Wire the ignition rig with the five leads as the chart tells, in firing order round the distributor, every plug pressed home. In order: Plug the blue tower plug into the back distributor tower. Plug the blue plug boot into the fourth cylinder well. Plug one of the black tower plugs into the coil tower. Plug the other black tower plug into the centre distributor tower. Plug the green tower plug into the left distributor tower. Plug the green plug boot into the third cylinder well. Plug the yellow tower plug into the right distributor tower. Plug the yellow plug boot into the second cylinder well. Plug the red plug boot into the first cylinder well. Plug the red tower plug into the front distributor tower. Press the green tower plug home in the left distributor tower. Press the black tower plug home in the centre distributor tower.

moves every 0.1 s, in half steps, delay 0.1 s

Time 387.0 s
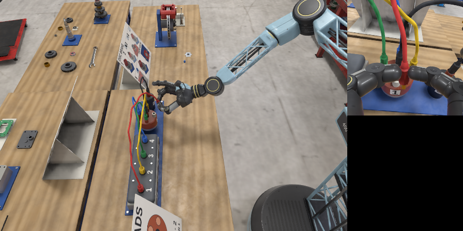C550 R472723459406535502498491600008t500483658i530594676m500514660r470594677e628634487

R498502499499502504500t500510495m500483489
R495504497498504507500
R491504498497504509500
R491506497495506512500
R488508495494506514500
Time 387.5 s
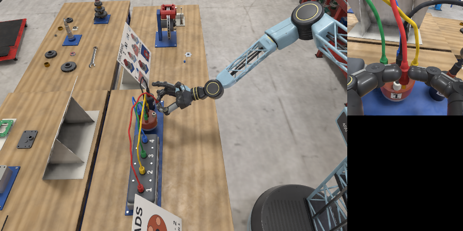C550 R470723459405530504501493600008t500483658i530594676m500514660r470594677e629640488

R488510493494506516500
R488512495494508516500
R488510495495508518500
R488510493494508516500
R491508497496508516500
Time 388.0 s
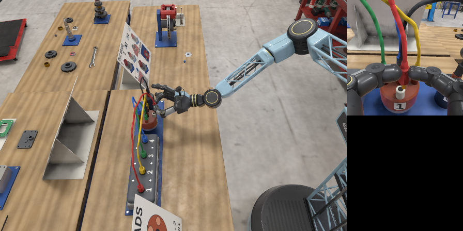C550 R467726458402517509508498600008t500483658i530594676m500514660r470594677e631658488

R493506496498506513500
R495506497497504509500
R496502499498504507500
R496502499
R498500499
